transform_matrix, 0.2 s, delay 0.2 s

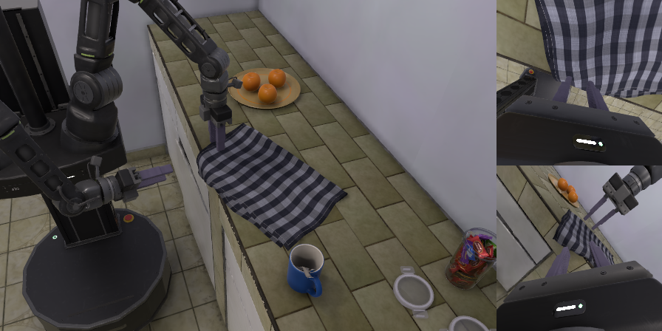R 269 321 71, -30 92 -24, 41 35 84, 46. L 210 497 90, 3 -1 -100, 99 15 3, 36. Camera 1091 252 879, -67 26 -70, 35 94 2
right matrix: -0.863 0.406 -0.302 0.269 -0.157 0.353 0.922 0.321 0.481 0.843 -0.240 0.071; gripper: 0.046
left matrix: -0.154 0.988 0.028 0.210 0.988 0.154 -0.012 0.497 -0.016 0.026 -1.000 0.090; gripper: 0.036

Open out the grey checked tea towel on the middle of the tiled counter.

right matrix: -0.863 0.406 -0.302 0.269 -0.157 0.353 0.923 0.321 0.481 0.843 -0.240 0.071
left matrix: -0.421 0.907 -0.002 0.173 0.907 0.421 0.000 0.491 0.000 -0.002 -1.000 0.049
